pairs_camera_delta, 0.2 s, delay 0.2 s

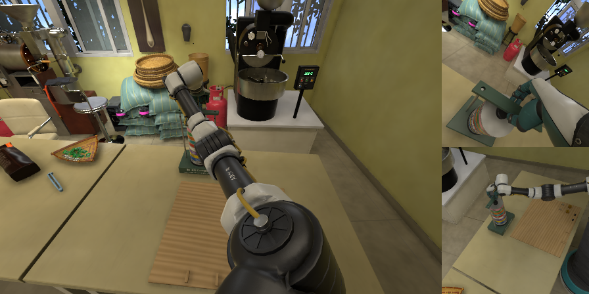R -106 -165 850, 1 78 62, 10 -62 78, 22, tips 15 27 124, 24 64 126, 6 64 125, -10 43 56, -22 41 51. Base. Head -62 38. Camera 748, 0 -78 -63

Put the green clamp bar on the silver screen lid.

position x=+0 y=+6 z=+4 grip=-15 thumb thumb_x=+2 thumb_y=+28 thumb_z=-10 index index_x=-2 index_y=-14 index_z=-4 middle middle_x=-1 middle_y=-14 middle_z=-6 ring ring_x=+0 ring_y=-1 ring_z=+0 little little_x=+1 little_y=+0 little_z=+0 | base forward=+0 left=+0 turn_left=+0.0 | head pan=+0.1 tilt=-0.1
